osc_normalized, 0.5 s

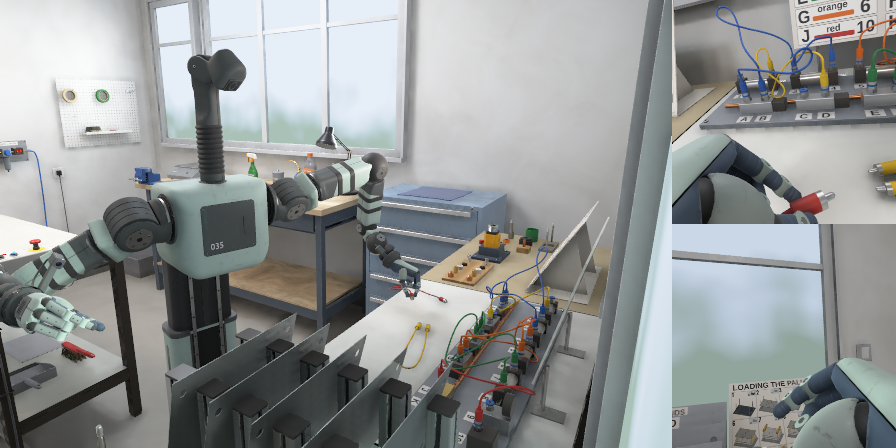R 446 -387 319, 56 72 -41, 81 -37 46, 17, tips 12 19 105, 13 60 105, 5 37 62, -8 34 55. L 273 527 61, 49 -38 -79, -65 -76 -4, 4, tips 13 -26 105, 13 -49 106, 5 -37 57, -8 -35 51. Base. Camera 1160 -512 632, -75 62 -25, 64 77 -1

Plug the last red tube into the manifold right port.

[0.000, 0.000, 0.000, 0.000, 0.000, 0.000, 0.59, 0.000, 0.000, 0.000, 0.000, 0.000, 0.000, 0.000, 0.000, 0.000, 0.000, 0.000, 0.000, 0.085, -0.275, 0.144, 0.050, -0.045, -0.579, 1.00, 0.014, -0.010, -0.002, 0.001, -0.007, 0.006, 0.000, 0.000, 0.000, 0.000, 0.000, 0.000, 0.000, 0.000, 0.000]
